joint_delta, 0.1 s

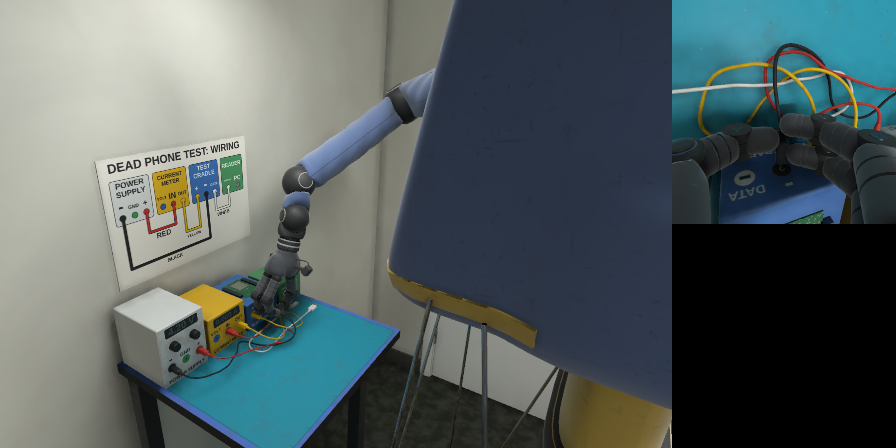R joints 74 40 -112 110 -44 -15 62, 607 -73 42, 2 34 -94, 0 94 34, 3, tips 0 -16 159, 15 5 160, -15 14 161. Torso joints 914. Camera -67 614 660, 53 -77 -35, -82 -57 1

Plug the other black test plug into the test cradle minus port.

R500498501496500503499497t500504498i500498499m500495498
